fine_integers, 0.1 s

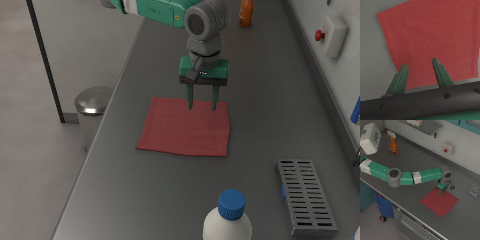R 588 308 70, 0 0 -100, -3 -100 0, 48. Base. Camera 1273 309 577, -77 -6 -63, -9 100 0
58811,30754,6959,31412,-438,-43,4784,0,0,0

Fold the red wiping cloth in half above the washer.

58807,30822,6983,31403,-440,-46,4785,1,4296,1
